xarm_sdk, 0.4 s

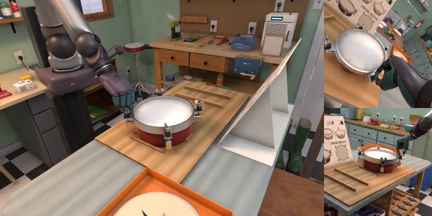R 491 13 111, -1 1 -100, 99 17 0, 0, tips 7 37 123, 17 58 125, 7 45 63, -11 43 56, -22 42 51. Base. Camera 1039 -318 469, -64 58 -50, 69 72 -5
arm.set_servo_cartesian([490.7, 12.5, 110.7, -179.8, -0.6, 99.6])
arm.set_gripper_position(0)
arm.move_thumb(7.2, 36.7, 122.9)
arm.move_index(16.8, 57.9, 125.5)
arm.move_middle(6.6, 45.1, 62.7)
arm.move_ring(-10.5, 42.9, 56.1)
arm.move_little(-22.1, 41.8, 50.9)
base.move(0.0, 0.0, 0.0)

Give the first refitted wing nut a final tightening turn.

arm.set_servo_cartesian([490.1, 12.2, 111.1, -180.0, -0.4, 97.8])
arm.move_thumb(20.1, 48.5, 119.7)
arm.move_index(17.8, 44.6, 120.5)
arm.move_middle(6.6, 45.0, 63.4)
arm.move_ring(-10.7, 43.2, 56.0)
arm.move_little(-21.7, 41.8, 50.8)
base.move(0.1, 0.1, 0.0)
